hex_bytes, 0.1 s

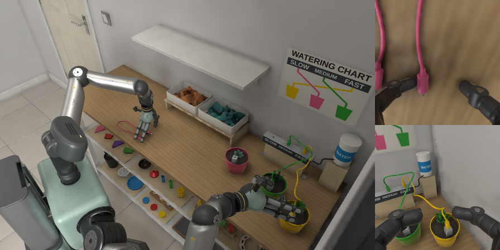R 276 814 561, 88 23 41, 42 0 -91, 36, tips 0 -28 129, 23 103 129, 0 26 131, -23 102 129. L -234 1095 1161, 0 100 0, 56 0 83, 57, tips 0 39 138, 23 -100 131, 0 -36 140, -23 -100 131. Base. Camera 1107, -2 68 74, 100 3 0

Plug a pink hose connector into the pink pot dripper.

800800800800800800B528008008008008008008008008008008008008007FA81880080080093A8007F77ED8008008008008117EA800800800800800800
